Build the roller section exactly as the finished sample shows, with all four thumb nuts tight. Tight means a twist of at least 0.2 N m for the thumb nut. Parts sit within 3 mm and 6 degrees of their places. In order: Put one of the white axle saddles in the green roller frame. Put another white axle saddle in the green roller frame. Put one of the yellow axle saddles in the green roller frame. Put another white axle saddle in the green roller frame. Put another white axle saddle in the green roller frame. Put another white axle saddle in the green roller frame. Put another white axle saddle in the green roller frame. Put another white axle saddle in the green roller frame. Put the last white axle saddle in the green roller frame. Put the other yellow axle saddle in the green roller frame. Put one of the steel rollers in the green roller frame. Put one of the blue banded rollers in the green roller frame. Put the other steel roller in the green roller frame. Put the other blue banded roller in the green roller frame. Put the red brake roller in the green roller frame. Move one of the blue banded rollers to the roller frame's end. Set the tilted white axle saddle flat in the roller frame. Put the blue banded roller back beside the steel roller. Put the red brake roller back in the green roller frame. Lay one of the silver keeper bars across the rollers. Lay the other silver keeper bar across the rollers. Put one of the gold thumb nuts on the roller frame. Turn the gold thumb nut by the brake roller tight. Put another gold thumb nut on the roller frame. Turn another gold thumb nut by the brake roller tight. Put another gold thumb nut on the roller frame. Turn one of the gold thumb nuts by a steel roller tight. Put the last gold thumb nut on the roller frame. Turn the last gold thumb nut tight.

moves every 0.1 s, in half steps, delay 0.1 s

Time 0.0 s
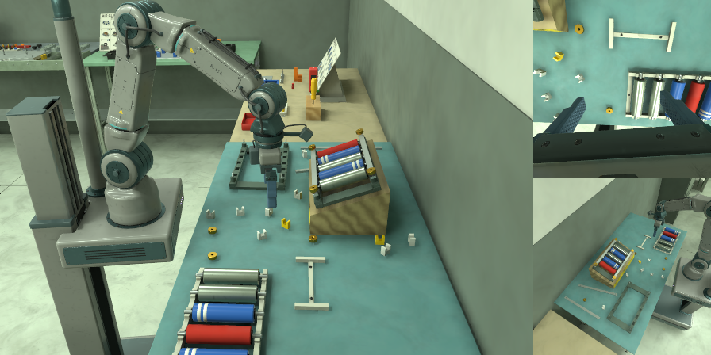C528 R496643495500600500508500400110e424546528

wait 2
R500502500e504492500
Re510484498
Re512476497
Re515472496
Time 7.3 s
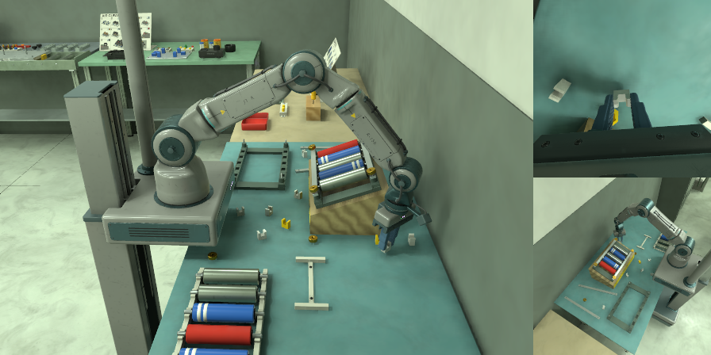C528 R573692511490599511423500437023e518576526

R472402513500490500500
R463404522500488500500
R452410530502486501500
R442420541501486503500
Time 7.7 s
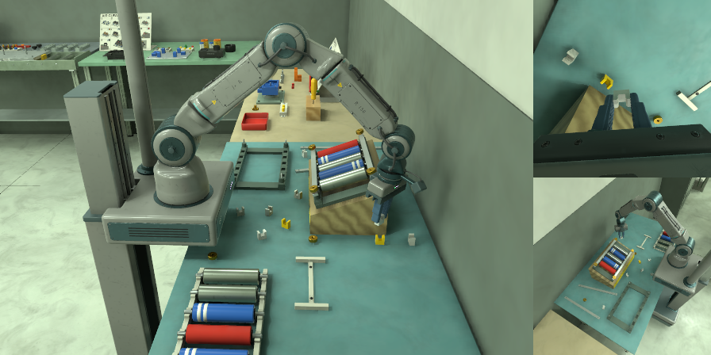C528 R566672515490599511428500431023e508560529

R435430551499486502500
R431444560499484502500
R428456565500484500500
R426466569502484501500
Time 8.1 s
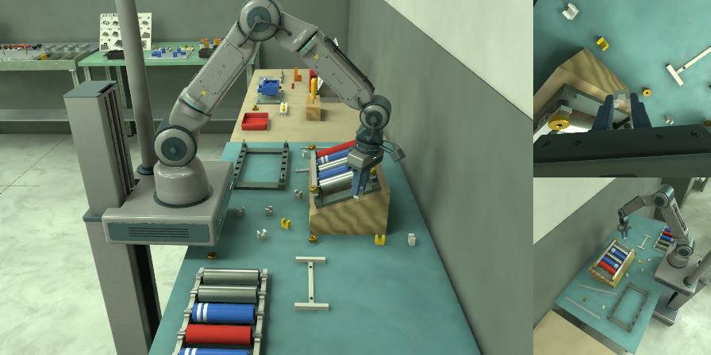C528 R553658526489599509436500423023e493546534

R426470575501484503500
R427476580499484502500
R430480584500482500500
R432486585500482500500
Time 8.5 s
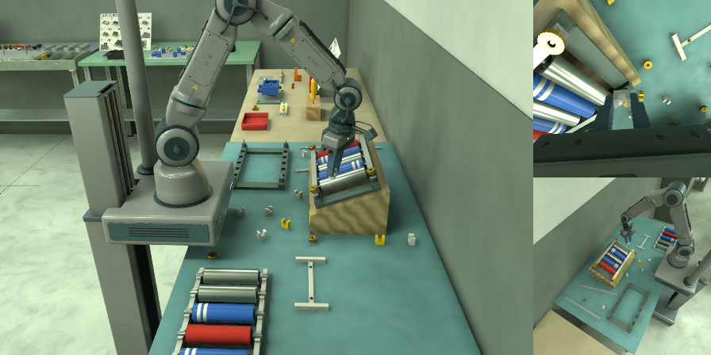C528 R537652543488599508446500416023e479537539

R435490584499482502500
R438496590501482503500
R443500594502482501500
R447504599500484500500
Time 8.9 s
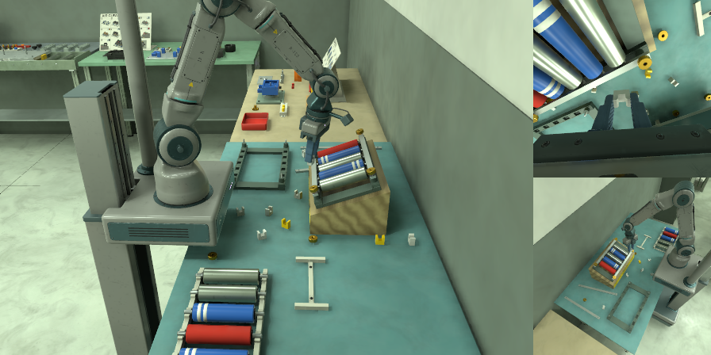C528 R523650562486599506457500409023e469533543

R449510604500484500500
R457516606502482501500
R462520606502482501500
R467526604502484501500
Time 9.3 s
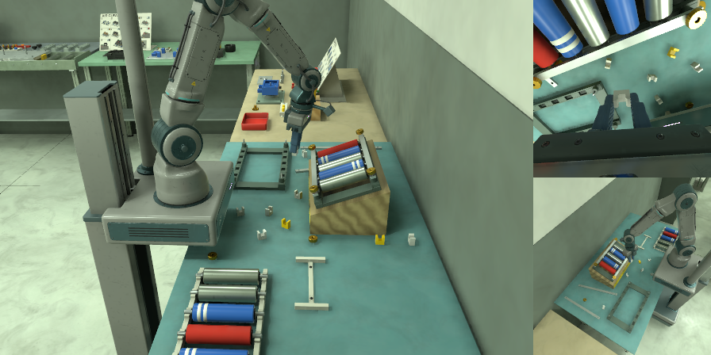C528 R513653584486599504470499405023e467533549

R470534603500486500500
R473546596500486500500
R477556589503486499500
R481566580503486499500
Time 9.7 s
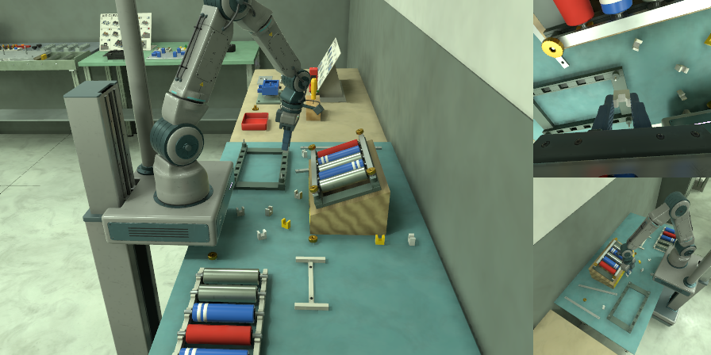C528 R507661605485599502480499402023e471538561

R485576568500488500500e532548571
R490586548500488500500
R494590530503490499500
R498576513503492499500
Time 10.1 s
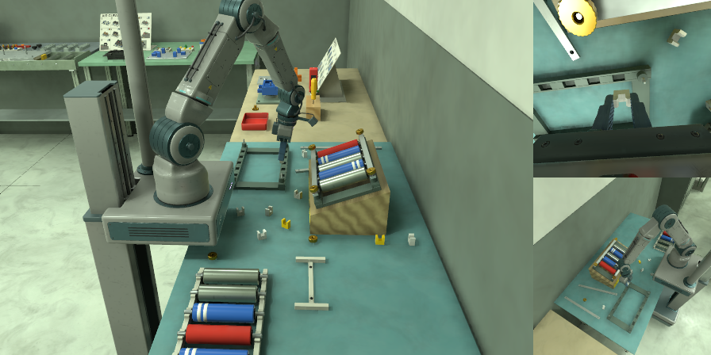C528 R504678618485599501489499401023e479548575

R500554504
R501528503500498500500
R500508500
hold
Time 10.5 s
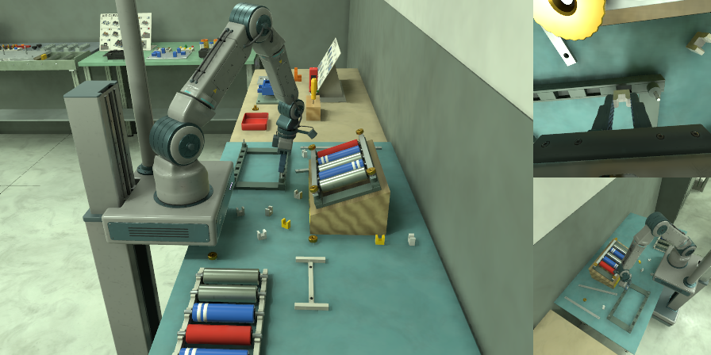C528 R504688620485599501492500400023e485556581

hold
R503504495
R504508493
R503508495
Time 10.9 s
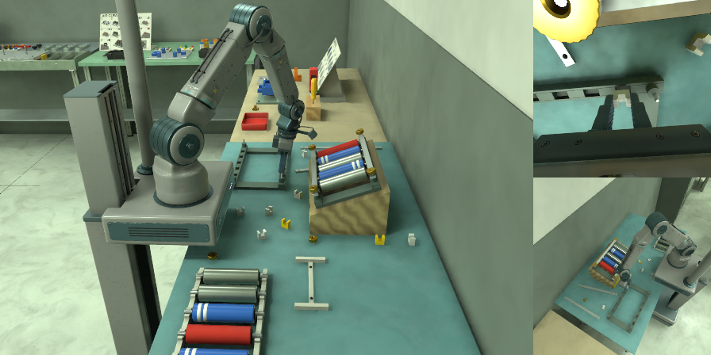C528 R504689619485599501492500400023e485556581

R503508499
R500506500
R498506499
R497510501
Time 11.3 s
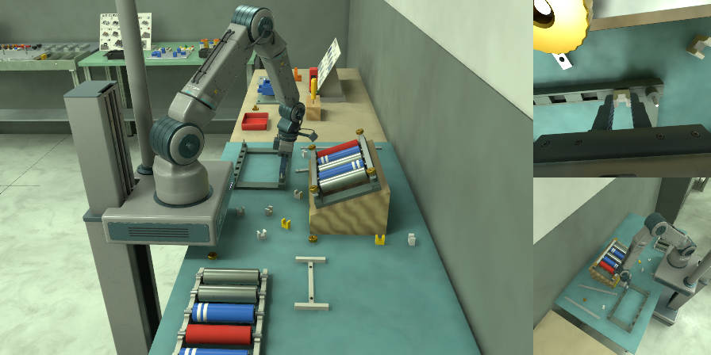C528 R505690619485599501492500400023e486557582

R500514500
hold
R500502500
hold
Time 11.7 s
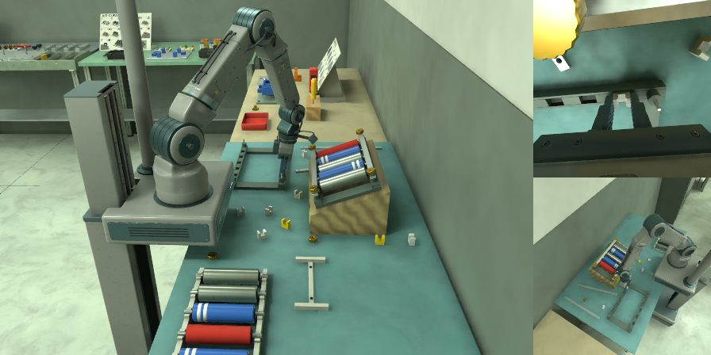C528 R505692619485599501492500400023e487558582

hold
R500500500501500498515
R500500500501500498512
hold
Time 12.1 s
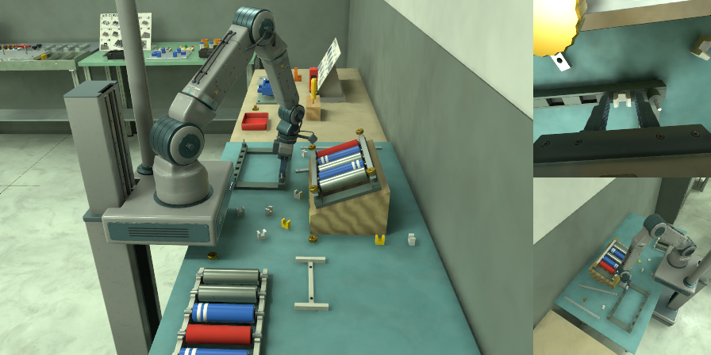C528 R505692619486599501492500400038e487558583

hold
R501482498500498500500
R501452498500496500500
R504422493500490500500
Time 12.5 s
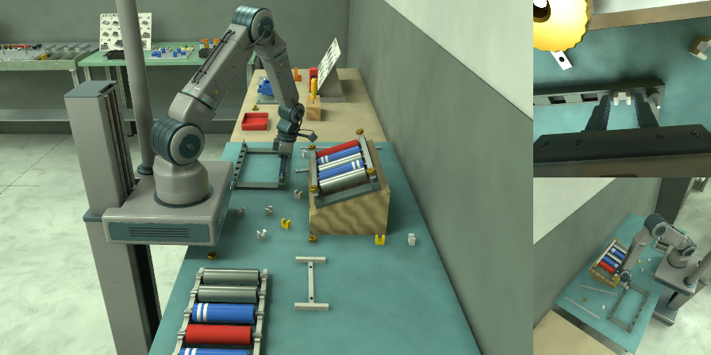C528 R505690619486599501493500400035e486557582

R511404487500482500500
R523398476499476497500
R534398463499474497500
R544406450499472497500
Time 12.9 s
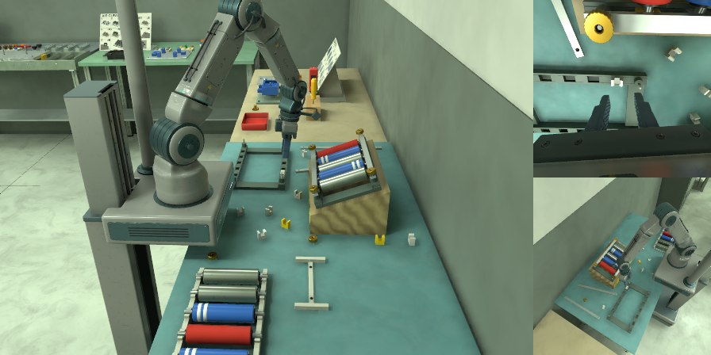C528 R508669615487599499507500400035e479547573

R554420440501470498500
R561436430501468498500
R565448425499468497500
R568458424499468497500
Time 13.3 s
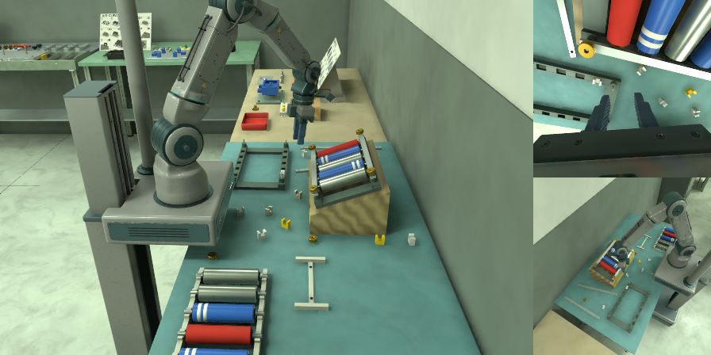C528 R520653601489599497529501404035e475539560

R574466427501466498500
R576474426502464496500
R574480421502464496500
R573482418502464496500
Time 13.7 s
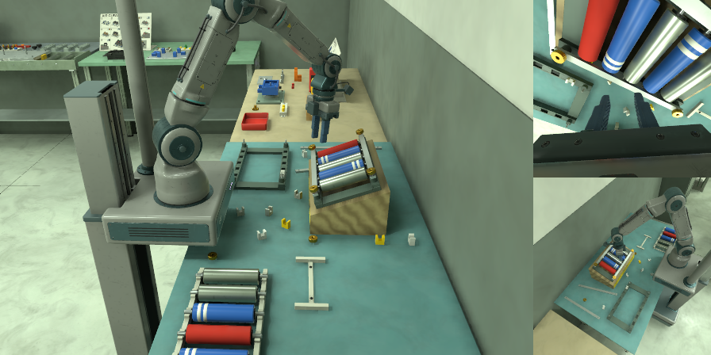C528 R535646585492600496553500415035e477538552

R580482419502464496500
R581486420502464496500
R581492421501464498500
R577494420502464496500
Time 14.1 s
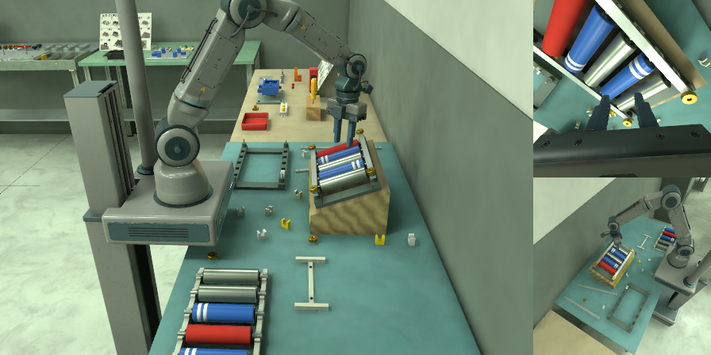C528 R552643568496600496573501432035e483540544

R574496421502464496500
R575496419502464496500
R579500416503466499500
R580504414503468499500
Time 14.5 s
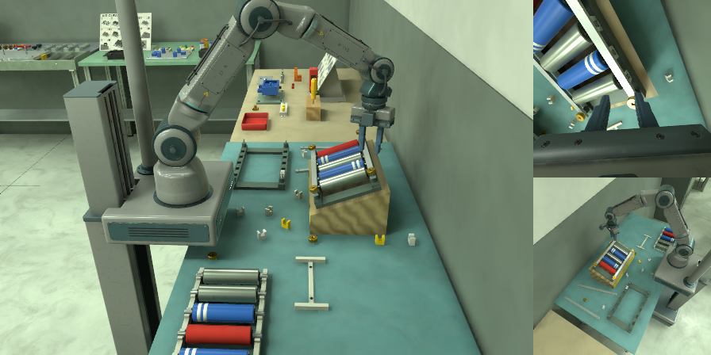C528 R569642551498600497589500454035e491544537

R577510415504468497500
R572520417504470497500
R567532422501472498500
R564552429501474498500
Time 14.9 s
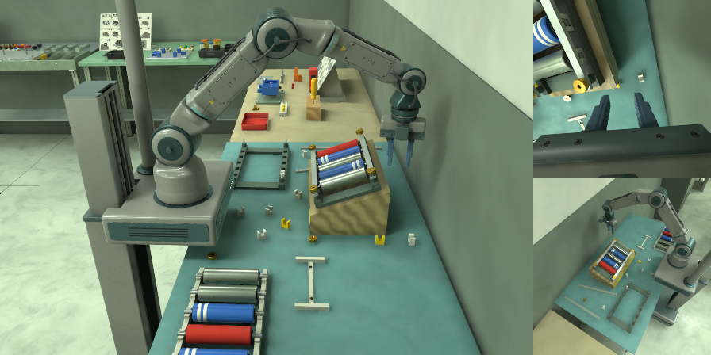C528 R585645532499600499597501475035e502554527

R553572441503474499500
R534588461503480499500
R517598484501488498500
R504588500
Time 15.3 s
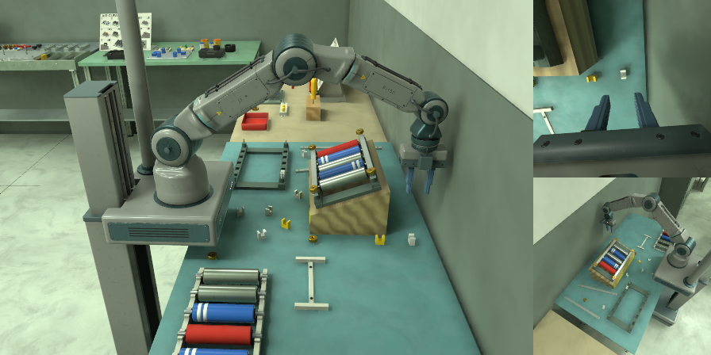C528 R594661521499600501600501492035e512567519

R500568504
R499540502
R500518500
hold
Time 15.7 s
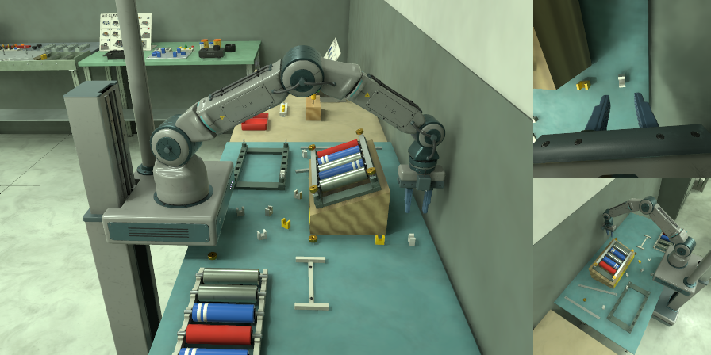C528 R595674522500600500600500493035e516574519

hold
hold
R497518501
R497538501
R502550501
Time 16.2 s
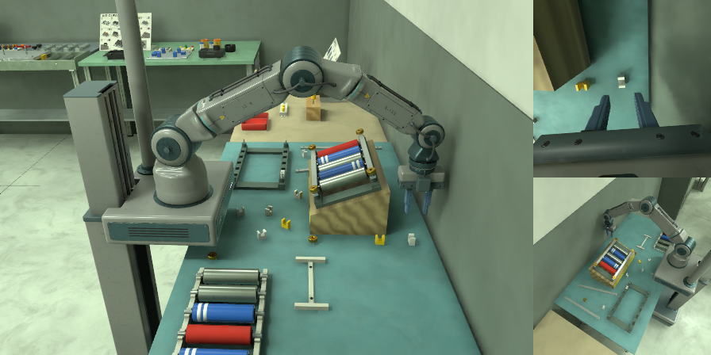C528 R594675522500600500600500493035e517575519

R504548500
R502542501
R499534502
R499520502
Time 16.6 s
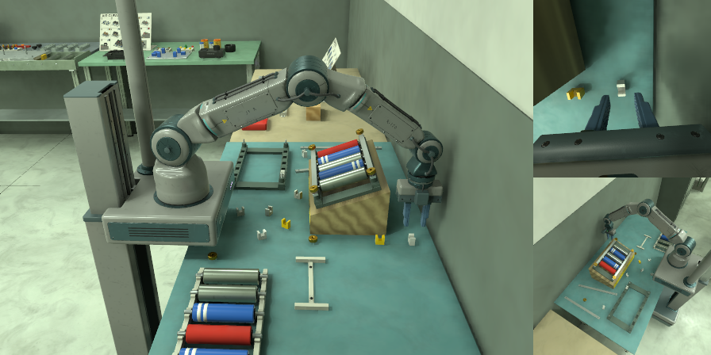C528 R595685522500600500600500493035e520580519

R498508499
hold
hold
R499510497
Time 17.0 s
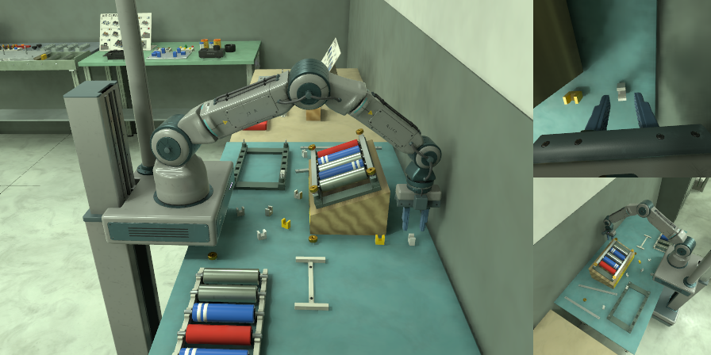C528 R595688522500600500600500493035e521582519

R495524496500498500500
R495536496
R496536500
R499526502
